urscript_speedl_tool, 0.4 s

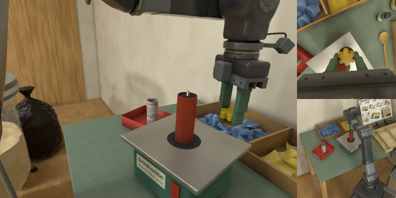R 181 176 383, 0 100 0, 19 0 -98, 41. Camera 377, 0 35 94, 100 -1 0

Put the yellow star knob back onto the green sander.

speedl(in_tool([-0.019, -0.007, -0.158, 0.00, 0.00, 0.00]), a=5)
rq_move(184)
